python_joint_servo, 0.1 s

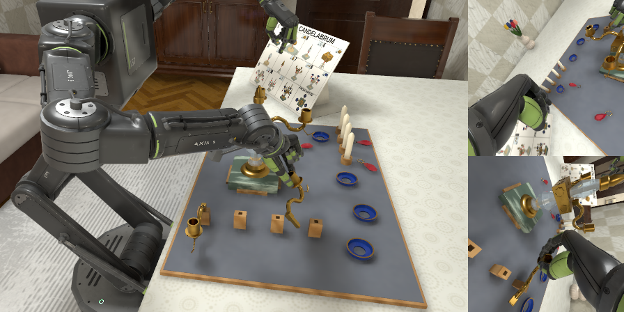R joints 79 64 -90 100 106 -41 -79, 519 -235 122, 50 -1 -86, -5 100 -4, 10, tips 17 34 123, 24 55 123, 7 64 125, -10 43 56, -22 42 51. L joints 130 58 -121 117 90 -54 34, 470 204 283, 0 0 -100, -91 42 0, 0, tips 21 -44 80, 17 -48 124, 6 -43 74, -10 -40 66, -22 -39 60. Torso joints 396. Base. Camera 484 -920 616, -11 83 -54, 99 14 1
right.servo_j([1.371, 1.110, -1.570, 1.748, 1.845, -0.709, -1.373])
right.gripper.move(0.010)
right.move_thumb(0.017, 0.034, 0.123)
right.move_index(0.024, 0.055, 0.123)
right.move_middle(0.007, 0.064, 0.125)
right.move_ring(-0.010, 0.043, 0.056)
right.move_little(-0.022, 0.042, 0.051)
left.servo_j([2.277, 1.019, -2.104, 2.036, 1.575, -0.937, 0.601])
left.gripper.move(0.000)
left.move_thumb(0.021, -0.044, 0.080)
left.move_index(0.017, -0.048, 0.124)
left.move_middle(0.006, -0.043, 0.074)
left.move_ring(-0.010, -0.040, 0.066)
left.move_little(-0.022, -0.039, 0.060)
torso.move(0.396)
base.move(0.000, 0.000, 0.000)

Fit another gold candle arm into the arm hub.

right.servo_j([1.389, 1.116, -1.560, 1.757, 1.844, -0.732, -1.358])
right.gripper.move(0.000)
right.move_thumb(0.015, 0.059, 0.113)
right.move_index(0.022, 0.049, 0.121)
right.move_middle(0.006, 0.045, 0.116)
right.move_little(-0.021, 0.042, 0.051)
left.move_thumb(0.022, -0.045, 0.081)
